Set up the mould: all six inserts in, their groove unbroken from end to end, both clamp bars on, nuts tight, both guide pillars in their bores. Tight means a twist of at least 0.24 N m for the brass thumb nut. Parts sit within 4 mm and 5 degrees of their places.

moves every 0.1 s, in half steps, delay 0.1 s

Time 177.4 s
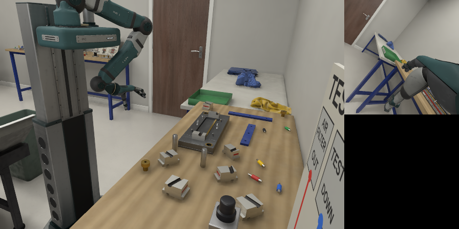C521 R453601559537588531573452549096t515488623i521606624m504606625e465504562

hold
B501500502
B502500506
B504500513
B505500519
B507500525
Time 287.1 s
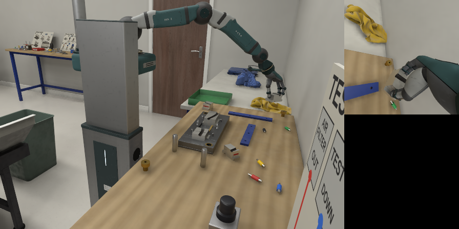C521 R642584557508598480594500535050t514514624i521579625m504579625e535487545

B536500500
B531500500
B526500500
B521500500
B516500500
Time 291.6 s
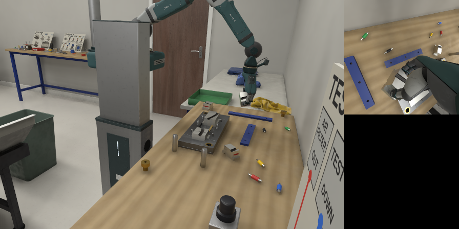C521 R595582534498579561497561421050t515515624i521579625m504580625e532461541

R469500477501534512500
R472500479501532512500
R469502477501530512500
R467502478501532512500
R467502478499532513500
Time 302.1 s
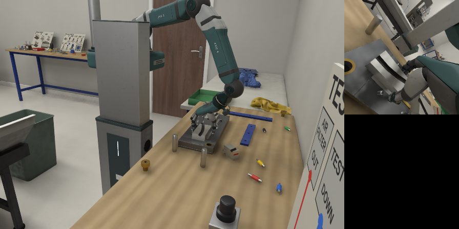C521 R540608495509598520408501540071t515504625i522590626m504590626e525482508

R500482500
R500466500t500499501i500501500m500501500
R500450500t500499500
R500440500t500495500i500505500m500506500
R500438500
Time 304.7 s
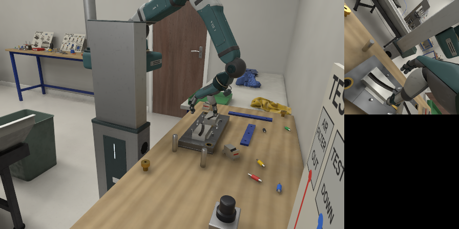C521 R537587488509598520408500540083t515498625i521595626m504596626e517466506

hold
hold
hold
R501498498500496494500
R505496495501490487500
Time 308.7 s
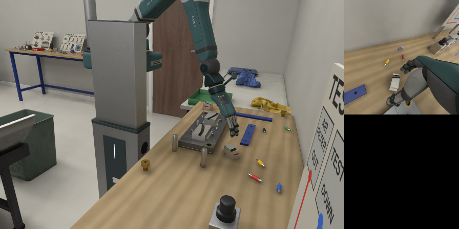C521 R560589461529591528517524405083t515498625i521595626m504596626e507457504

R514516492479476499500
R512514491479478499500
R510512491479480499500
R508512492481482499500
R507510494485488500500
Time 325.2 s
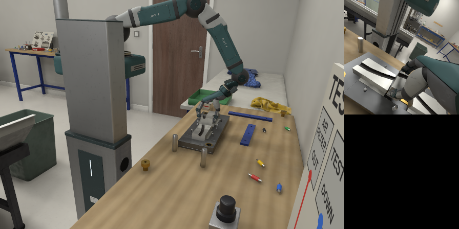C521 R545601504490597476408500538050t515514624i521579625m504579625e523481512

R500510500
R500510500500498500500
R500510500
R500508500500500500500
R500506500
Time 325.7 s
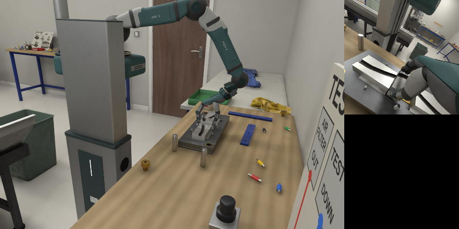C521 R545604504490597476407499538050t515514624i521579625m504579625e524484512

R498502501
R498500501
hold
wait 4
R500500500
R500502500
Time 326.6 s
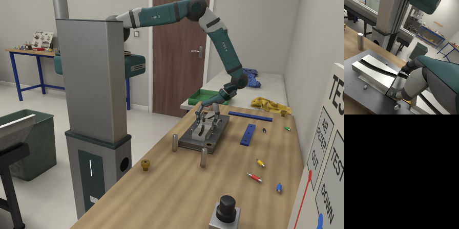C521 R544604504490597476408499538050t515514624i521579625m504579625e524484512

R499504498
R499504498
R500504500
R501504502
R501504502
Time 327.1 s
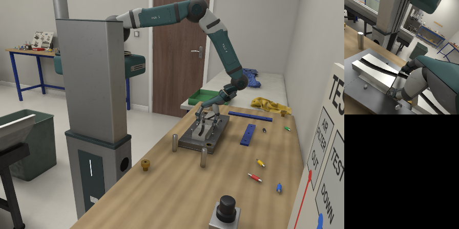C521 R544606504490597476408499538050t515514624i521579625m504579625e524485512

R500504500
R499504498
R499504498
R499504498
R499502498502500499500
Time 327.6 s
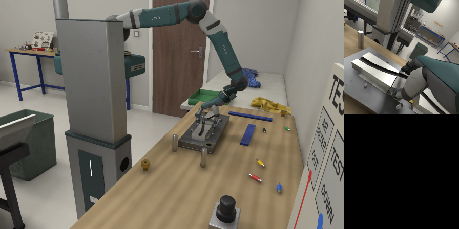C521 R544607504490597476408499538050t515514624i521579625m504579625e524487512

R499502496
R499502496
R499502498
hold
R500500500
hold
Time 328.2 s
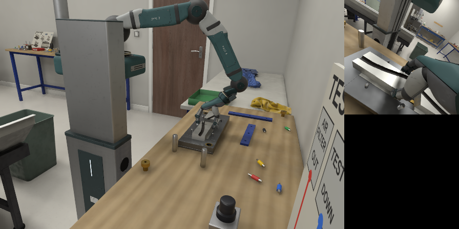C521 R544608503490597477408499538050t515515624i520579625m504579625e525487511

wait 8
Rt501523496i500484498m501492499
Rt500504500i500497500m500499500
Rt500498500i500502500m500502500
Rt500496500i500503500m500503500
R500500500t501491500i500507500m500507500
Ri501508500m500508500
Rt501496500i501504500m500504500
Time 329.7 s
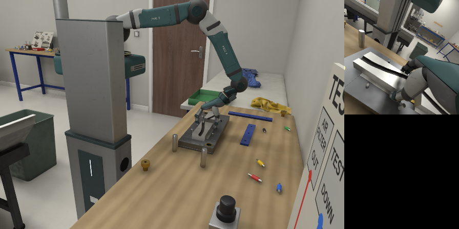C521 R544608503490597477408499538063t515508625i520585626m503585625e524487511

Rt500501500i501499500m501499500
R500496500
R498484501
R498468501t500499500i500502500m500501500
R500452500i500502500
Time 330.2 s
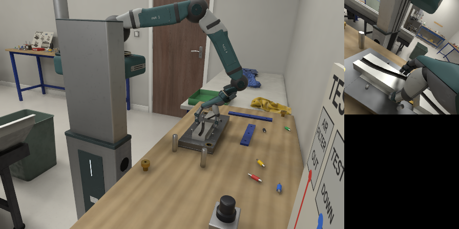C521 R544606503490597477408499538065t515507625i521586626m504586625e524486511

R500442500t500494500i500506500m500507500
R500438500i500505500m500506500
R500442500t500493500i500506500m500507500
R500454500t500496500
R500470500t500497500i500503500
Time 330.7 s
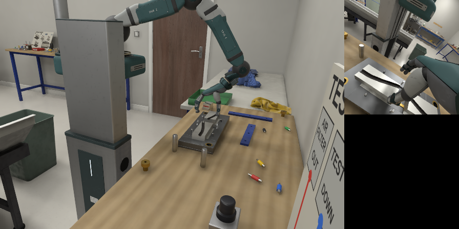C521 R544590503490597477407500538079t515500625i521594626m504594626e520474512

R500484500
R501494502
R501498502
hold
hold
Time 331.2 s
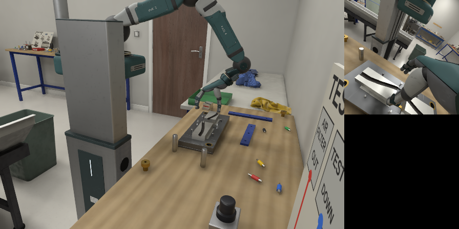C521 R544587503490597477407499538083t515498625i521596626m504595625e519471512

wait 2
B498500500
B488500500
B474500500
B460500500
B450500500
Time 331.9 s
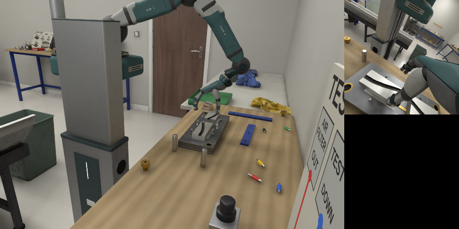C521 R541587497490597477407499538083t515498625i521596626m504595625e516471507

B444500501
B443500501
B446500500
B454500500
B466500500
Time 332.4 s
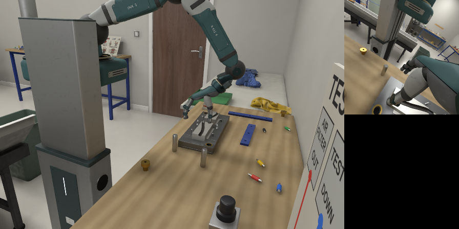C521 R528587469490597477407499538083t515498625i521596626m504595625e504471481

B481500500
hold
R502500506
hold
hold
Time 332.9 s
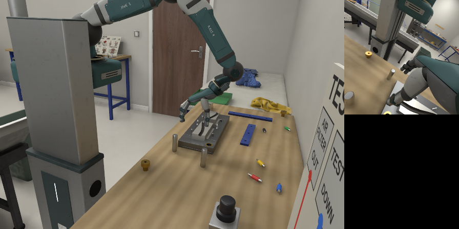C521 R525587464490597477407499538083t515498625i521596626m504595625e499471472

hold
hold
hold
R507496517495502495500
R514492536489504490500
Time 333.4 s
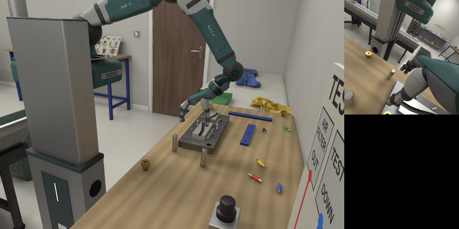C521 R525587464490597476408500538083t515498625i521596626m504595625e500471472

R519490555483506484500
R521488571480510478500
R522488577481512474500
R523488579483514474500
R521486577485516473500
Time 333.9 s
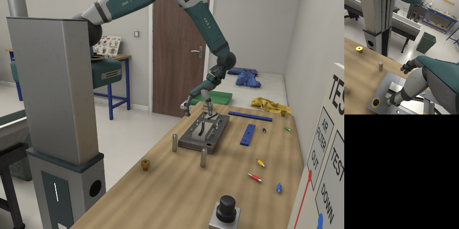C521 R531584481505592460413524544083t515498625i521596626m504595625e496465484

R521486577489516474500
R521490577491516473500
R517496578495518472500
R516496576497520472500
R518494574499522473500
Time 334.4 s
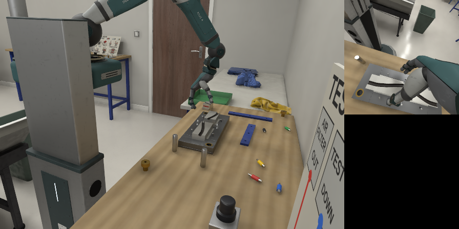C521 R537581504520584449431549553083t515498625i521596626m504595625e491460498

R518496574502524475500
R513498573504524476500
R511498572505524478500
R512496567507524480500
R513498565509526479500
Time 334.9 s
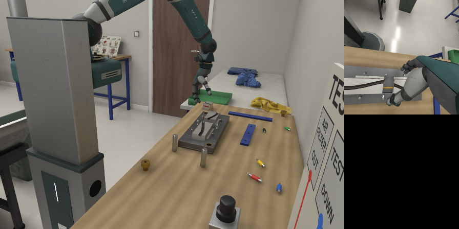C521 R541580525526580446457560568083t515498625i521596626m504595625e486459507

R515500564511526480500
R515504564512526482500
R513504565514526482500
R513506563514526484500
R515506564517524485500
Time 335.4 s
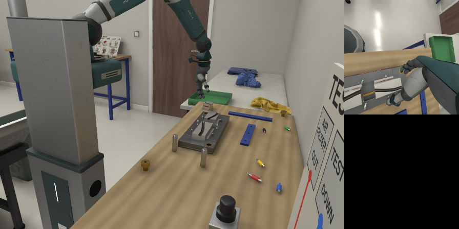C521 R545580543526581448487556582083t515498625i521596626m504595625e484460513

R514508567517524485500
R510510568519524487500
R510510568520524489500
R512512567520524490500
R514516567520524490500
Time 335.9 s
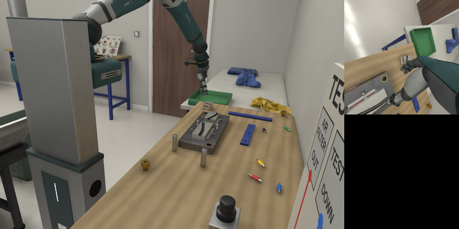C521 R548583561524587456513542590083t515498625i521596626m504595625e483464520

R513518565523524492500
R515518562523524492500
R516518562523522494500
R517520564523522494500
R518522561524522496500
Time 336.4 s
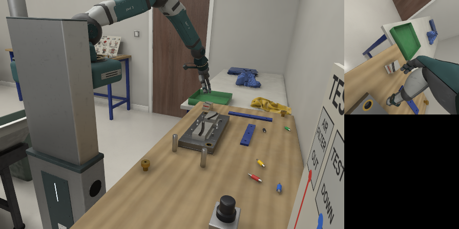C521 R553588579521593470536522591083t515498625i521596626m504595625e484472526

R522524558524520496500
R523524554522520496500
R520522542520516499500
R514518529514512498500
R508510516508506498500
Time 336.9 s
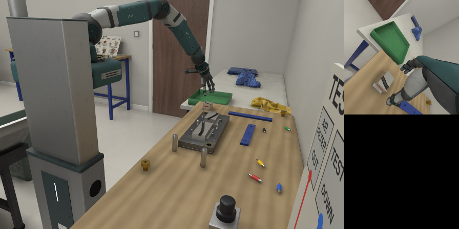C521 R559594593519597485552503585083t515498625i521596626m504595625e485484530

R505504509506502498500
hold
hold
R500500500500500500500
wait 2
R498508499
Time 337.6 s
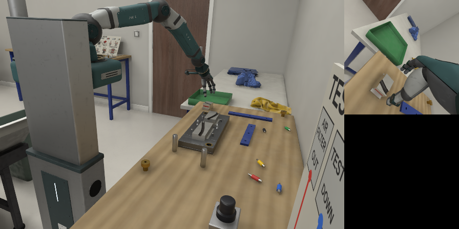C521 R560595595519597488554500584083t515498625i521596626m504595625e486487531

R498518499
R498528501
R501536502
R500542500
R500540500t500501500
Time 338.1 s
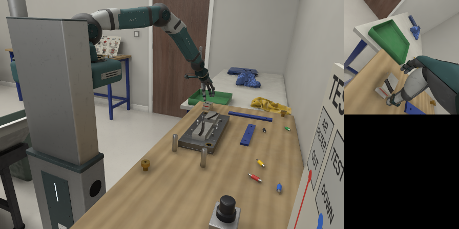C521 R559602595519597488554500584083t515498625i521596626m504595625e486491532

R500538500t500508501i499496501m500497500
R498538499t500504500i500497500
R498530499t500509501i500495501m500497500
R500520500t500499499i500500499
R500510500t500507500i500497500m500496500
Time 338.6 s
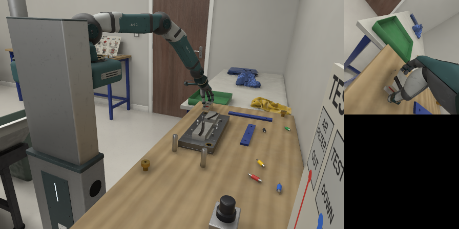C521 R559612595519597488554500584072t515505625i521591626m504593625e487500533

Rt501518499i500489500m500492499
Rt500496500i500501500m500501500
Ri500504499
Rt500487499
Rt500499499i500498499m500495500
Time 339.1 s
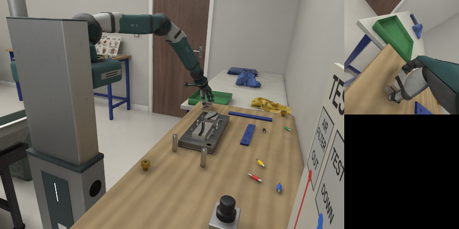C521 R559613595519597488554500584072t515504625i521591626m504592625e487501533

Ri500495500m500495500
Rt500505500i500494500m500495500
Rt500505500i500494500m500495500
Rt500505500i500495500m500495500
Rt500505500i500495500m500495500
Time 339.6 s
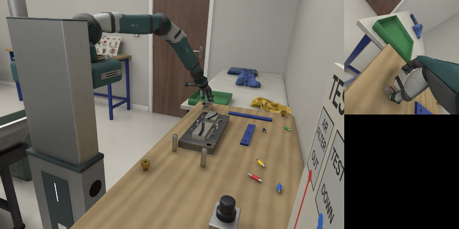C521 R559613595519597488554500584062t515508624i521584625m504585626e487501533

Rt500505500i500499500m500495500
R500500500t500505500m500495500
Rt500504500i500501500m500499500
Rt500505500i500496500m500498499
Rt501519497i500486499m500493498
Rt502532493i499478496m500488497
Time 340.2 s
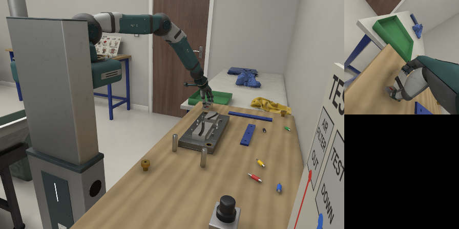C521 R559613595519597488554500584053t515513624i521581625m504581625e487501533

Rt503536491i499477496m500486497
Rt503537490i499476495m500485497
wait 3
R502482499
R502460499
R502434499
